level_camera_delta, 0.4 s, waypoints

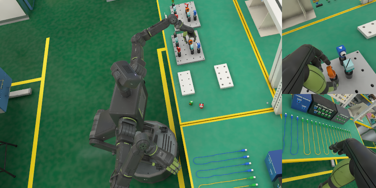R -128 1418 495, 0 100 0, 88 0 -48, 96, tips 15 -12 123, 21 106 124, 4 106 125, -13 107 122, -28 104 102. L 66 1649 1502, 5 93 -37, -99 0 -13, 26, tips 15 -18 124, 15 -76 125, 7 -43 68, -10 -42 59, -22 -40 54. Camera 1750, -16 83 54, 98 19 0

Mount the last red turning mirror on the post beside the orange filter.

R500500500500500500500 L501476484501501500501t500501500i500501500m499500505r500501505l501501505
